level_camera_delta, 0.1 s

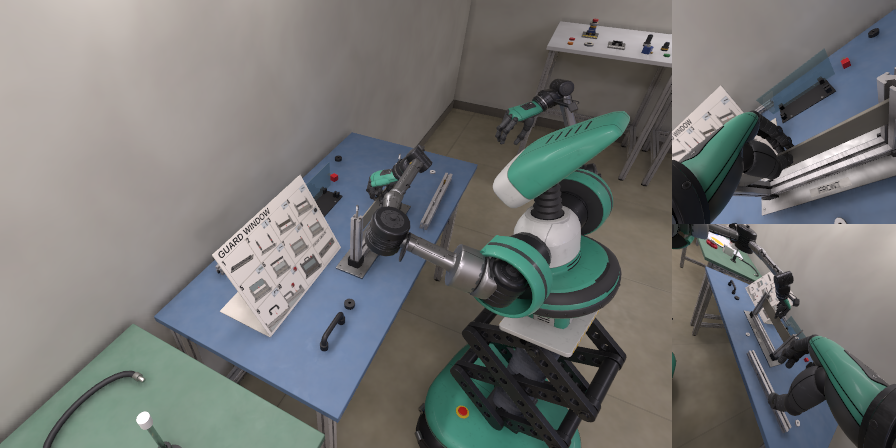R 581 718 1261, -25 97 -6, -94 -26 -23, 48, tips 15 15 125, 24 78 126, 6 79 126, -10 40 66, -22 39 60. L 135 856 1128, -8 100 3, 92 8 -39, 0, tips 14 -39 124, 25 -51 125, 6 -53 125, -10 -43 56, -22 -42 51. Base. Camera 1791, -1 65 76, 100 1 0

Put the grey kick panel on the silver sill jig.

R500500500500500500501t500500500r500500499l500500500 L500539499500500500500t506466482i494517490m499517490r500500500l501500500 B500500500
